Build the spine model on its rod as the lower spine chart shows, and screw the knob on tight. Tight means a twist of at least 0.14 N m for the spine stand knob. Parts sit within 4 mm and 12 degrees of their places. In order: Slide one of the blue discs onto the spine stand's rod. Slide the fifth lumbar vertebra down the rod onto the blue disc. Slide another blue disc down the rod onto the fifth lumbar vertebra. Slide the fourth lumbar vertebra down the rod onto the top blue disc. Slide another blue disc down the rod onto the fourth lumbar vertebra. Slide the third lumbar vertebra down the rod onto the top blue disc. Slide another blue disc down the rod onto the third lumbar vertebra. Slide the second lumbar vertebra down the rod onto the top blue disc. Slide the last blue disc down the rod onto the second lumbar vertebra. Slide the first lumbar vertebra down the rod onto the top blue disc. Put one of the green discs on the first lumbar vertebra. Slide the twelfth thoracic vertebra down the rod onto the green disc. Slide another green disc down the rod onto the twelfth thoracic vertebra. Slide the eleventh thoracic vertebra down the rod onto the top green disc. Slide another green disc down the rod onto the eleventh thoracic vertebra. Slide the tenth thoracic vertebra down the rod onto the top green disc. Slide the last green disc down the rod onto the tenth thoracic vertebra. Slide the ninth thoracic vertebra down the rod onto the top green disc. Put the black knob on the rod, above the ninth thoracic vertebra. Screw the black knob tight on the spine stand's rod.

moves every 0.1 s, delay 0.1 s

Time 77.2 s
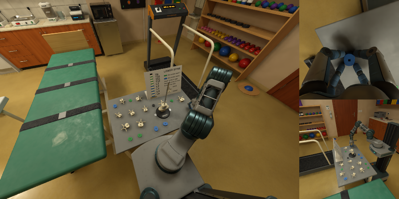C552 R608711383500600500424500565039t500472658i529500657m500530657r468500657e588585351 E478552

Rt500501500i495500500m500499500r504500501
Ri501500500m500501500r504500501
Rt500502499i499500499m500498499r499500500
Rt500507497i491500497m500491497r506500497
Rt500511496i485500494m500485494r512500494
Ri485500494m500485494
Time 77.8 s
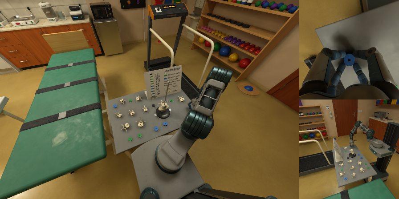C552 R608711383500600500424500565036t500474657i528500657m500529658r471500657e587585351 E478552

hold
hold
hold
R500496500
R500491501
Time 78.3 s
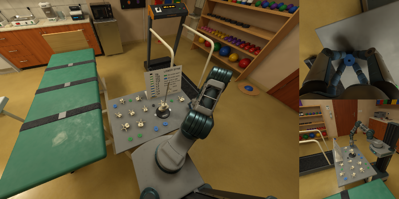C552 R608710383500600500424500565035t500474657i527500657m500528657r472500657e587584351 E478552

R500483500
R500475499
R499464499500497500500
R498457500500493500500i485500494m500485494r512500495
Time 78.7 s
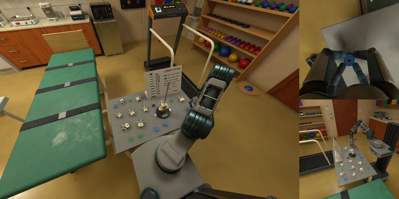C552 R608700383500600500423500564035t500474657i527500657m500528657r472500657e585577347 E478552

R497454500500488500500t500511495i484500493m500483493r514500494
R496455500499484500500t500512495i482500492m500481492r516500493
R495455500499482500500i481500492r517500493
R493456499499481501500t500512495m501480492
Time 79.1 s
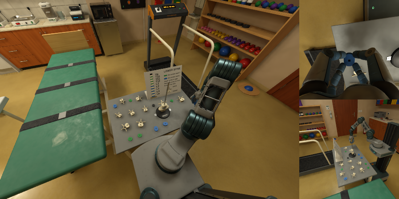C552 R607681383501600500411501546035t500475657i527500657m500528657r473500656e579566338 E478552

R493456499500481501500
R494455499500482500500
R492455499499482500500
R489455499499482500500
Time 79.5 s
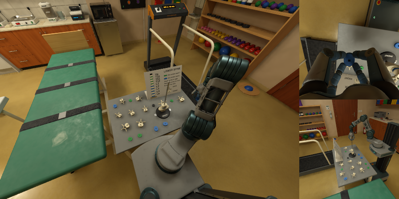C552 R604662382501600500402501521034t500475657i527500657m500528658r473500657e573558329 E478552

R488456499499481501500
R487456499500481501500
R487456499500482501500
R486457499499482500500e492494483
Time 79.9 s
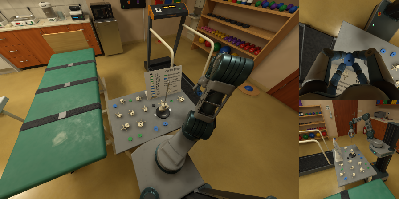C552 R598643382500600501400500494034t500475657i526500657m500528658r473500657e567554321 E478552

R484458499499482500500
R482459499499482500500
R479459499500481501500
R477460499500481501500
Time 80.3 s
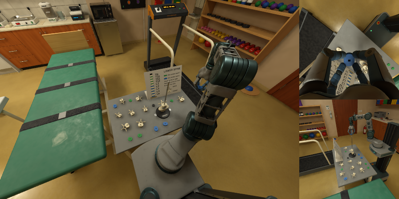C552 R591626381500600500405500468034t500475657i526500657m500528658r473500657e564551315 E478552

R476462498499482500500
R473464498499482500500
R469466499499482500500
R468468498500482500500
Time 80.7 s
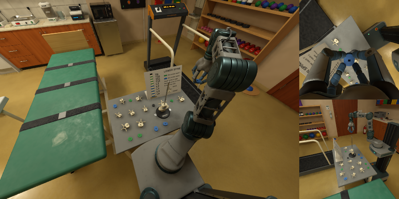C552 R580610381500600500417501444034t500475657i526500657m500528658r473500656e559550312 E478552

R465471498500482500500i481501491m501480491r516501493
R462474498499482500500
R460477498499482500500
R458479499499482500500
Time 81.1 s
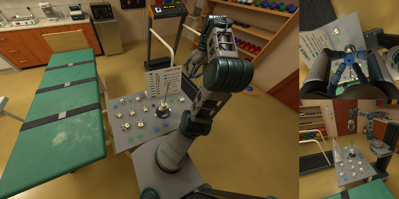C552 R564599380501600500434501425034t500475657i526500657m500528658r473500656e554550310 E478552

R457483498500482501500
R456489497500482501500t500510496i483501493m501482492r514501494
R456495496499485500500t500509497i485501494m501484493r512501495
R456501496499489500500t500508497i487501495m501486494r511501496
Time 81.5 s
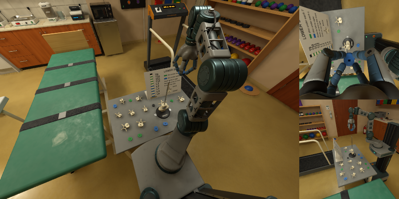C552 R546594379501600500455500411034t500475657i526500657m500528658r473500657e550549310 E478552

R462514498500494501500i486501494m501485493r512501495
R471526498500498501500i486501494m501485494r512501496
R484529498t500510496i484501493m501483492r514501494
R493525499t500511495i482501491m501481491r515501493
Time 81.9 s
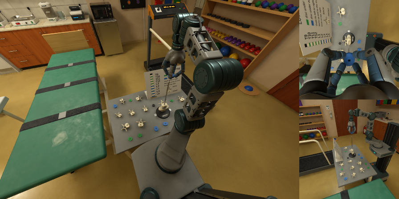C552 R533604378500600500460500408034t500475657i526500657m500528657r473500657e548549308 E478552

R499516499t500512495i481501491m501480491r516501493
R500509499i482501491m501480491r516501493
R500504500t500509496i485501493m501483492r513501494
Rt500508497i487501495m501486494r510501496
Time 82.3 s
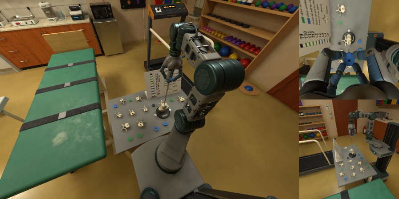C552 R533608378500600500460500408034t500475657i526500657m500528657r473500657e548549308 E478552

Ri487501495m501486494r511501496
Ri487501495m501486494r511501496
Rt500508497i487501494m501486494r511501496
Ri487501494m501486494r511501496
Ri487501495m501486494r511501496
Ri487501495m501486494r511501496
Ri487501495m501486494r511501496
Ri487501495m501486494r511501496
R500501500i487501494m501485493r511501495
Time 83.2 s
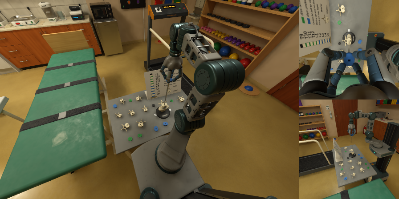C552 R533608378500600500460500409034t500475657i526500657m500528657r472500657e548549308 E478552

R500502500i487501494m501485493r511501495
R500503500i487501495m501486494r511501496
R500503500i487501495m501486494r511501496
R500503500i487501494m501486494r511501496
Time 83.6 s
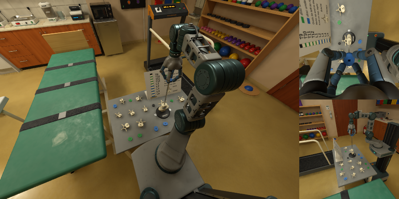C552 R533609378500600500460500408034t500475657i526500657m500528657r472500657e548549308 E478552

R500504500i487501494m501486494r511501496
R500504500i487501494m501486494r511501496
R500503500i487501495m501485494r511501496
R500502500i487501495m501485494r511501496
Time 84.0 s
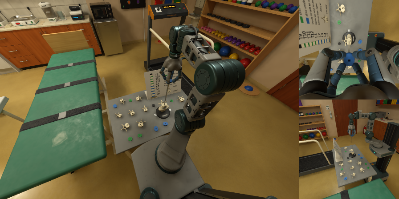C552 R533610378500600500460500408034t500475657i526500657m500528657r472500657e548549308 E478552

R500502500i487501495m501485494r511501496
R500502500i487501495m501485494r511501496
Ri487501495m501485494r511501496
Ri487501495m501485494r511501496
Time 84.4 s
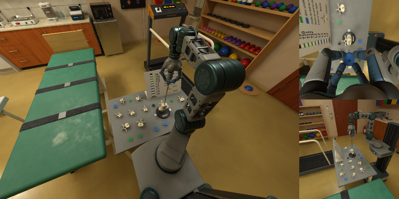C552 R533611378500600500460500408034t500475657i526500657m500528657r472500657e548549308 E478552

Ri487501495m501485494r511501496
Ri487501495m501485494r511501496
Rt500507497i487501494m501485493r511501495
Ri487501494m501485493r511501495
R499502500i487501495m501485494r511501496
R499503500i487501495m501486494r511501496
R500503500i487501495m501486494r511501496
R500503500i487501495m501486494r511501496
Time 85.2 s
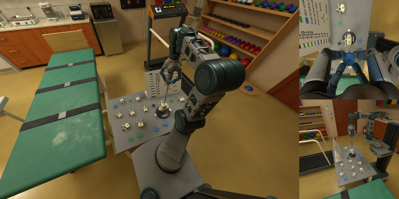C552 R533612378500600500460500408034t500475657i526500657m500528657r472500657e548549308 E478552

R501503500i487501495m501486494r511501496
R500503500i487501494m501486494r511501496
R500503500i487501494m501486494r511501496
R500503500i487501494m501486494r511501496
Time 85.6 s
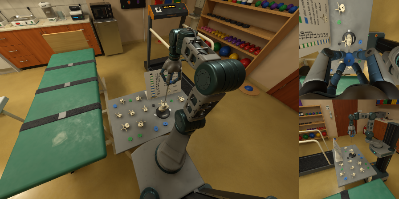C552 R533613378500600500460500409034t500475657i526500657m500528657r472500657e548549308 E478552

R500504500i487501495m501486494r511501496
R500504500i487501495m501486494r511501496
R500504500i487501495m501486494r511501496
R500504500i487501495m501486494r511501496
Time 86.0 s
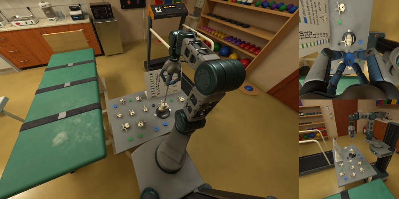C552 R533615378500600500460500408034t500475657i526500657m500528657r472500657e549549308 E478552

R500504499i487501494m501486494r511501495
R500503499i487501494m501486494r511501495
Ri487501494m501486494r511501495
R500501500t500508497i486501494m501485493r512501495
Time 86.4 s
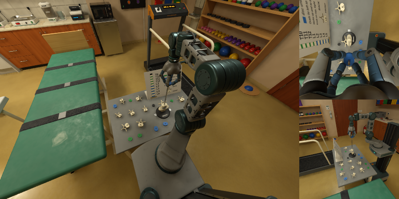C552 R533616378500600500460500408034t500475657i526500657m500527657r472500656e549549307 E478552

Rt500509496i484501493m502483492r514501494
Rt500508497i486501494m501485493r512501495
Rt500507498i487501495m501486494r511501496
R500501499i487501495m501486494r511501496
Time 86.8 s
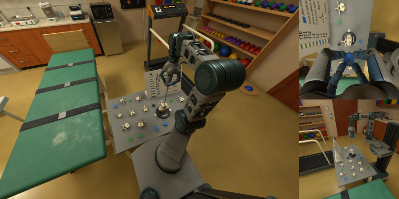C552 R533616378500600500460500408034t500475657i526500657m500527657r472500656e549549308 E478552

R500503499i487501494m501486494r511501496
R500507500i487501494m501486494r511501496
R500510500t500509497i485501494m501484494r513501495
R500514499t500510496i484501493m501482493r515501494
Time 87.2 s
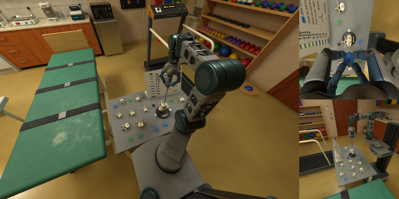C552 R533620378500600500460500408034t500475658i526500657m500527657r473500656e549549308 E478552

R500516499t500508497i487501495m501486494r511501496
R500518499i486501494m501485493r512501495
R500518499t500509496i485501493m501483492r514501494
R500517499t500511495i483501492m501482491r516501493
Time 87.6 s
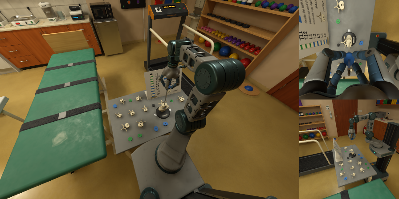C552 R533626378500600500460500408034t500475658i526500657m500527657r473500657e549549308 E478552

R500515499i482501492m501481491r517501493
R500511499i482501492m501481491r517501493
R500507499i482501492m501481492r516501493
Ri482501492m501481492r516501493
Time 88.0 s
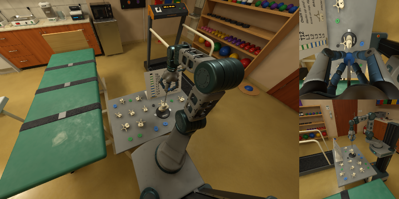C552 R533631378500600500460500408033t500475657i526500657m500527657r473500656e549549309 E478552

R500501499i482501492m501481492r516501493
Ri482501492m501482492r516501493
Rt500510496i484501493m501483492r515501494
R500501499t500506498i490501496m501495498r506501498
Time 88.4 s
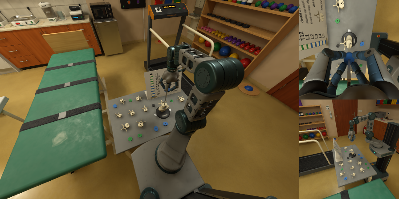C552 R533631378500600500460500408022t500479656i520500655m500520655r478500655e549549309 E478552

Rt500503499i496500498m500496498
Rt500493503i505500502m500506503r492500504
Rt500475508i548500509m500527508r460500509
Rt500445506i580500500m500558507r426500501
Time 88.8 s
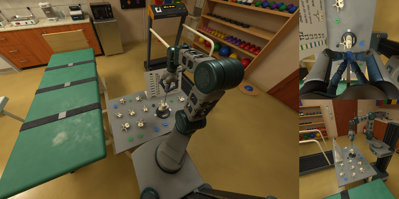C552 R533631378500600500460500408052t500464662i542500663m500534660r457500662e549549309 E478552

Rt500444501i584500488m500562501r417500486
Rt500460496i564500476m500543497r440500481
Rt500477494m500526494
Rt500488496i519500486r486500490
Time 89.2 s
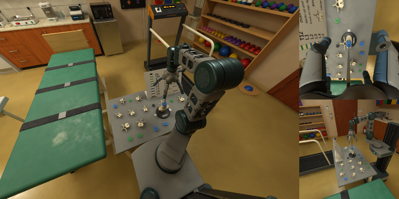C552 R533631378500600500460500408154t500414660i616500645m500586660r388500648e549549309 E478552

Rr488500490
R500499500t500503499m500497499
R500494501t500511500i501500499m500490499r494500495
R500488501t500512500m500489500
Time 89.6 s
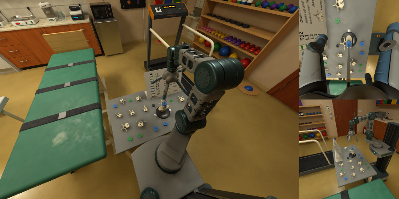C552 R533631378500600500460500409156t500413658i624500638m500588658r377500639e549549309 E478552

R500477500t500511499m500490499
R500467500t500511500m500489500
R501456501t500511500m500489500
R504449503500501500500t500512500m500489500
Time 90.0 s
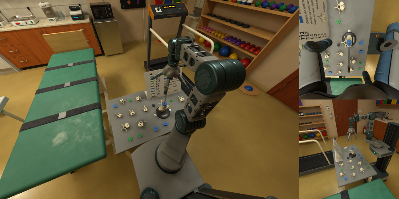C552 R533617378500600500460500408128t500428658i624500638m500574658r376500638e549549307 E478552

R508448506500504500500t500512500m500489500
R514452509499506500500t500512500m500489500
R525465517499507500500t500512500m500489500
R535480524499507500500t500512500m500489500
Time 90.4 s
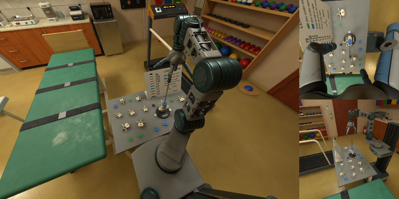C552 R539598382499600501453500412100t500443658i624500638m500562658r376500638e548549312 E478552

R543499528499508499500t500511500m500489500
R543513529500508499500t500505500m500488500
R541524528500508500500m500497499
R539529527500507500500t500507498i497500502m500491498r503500503
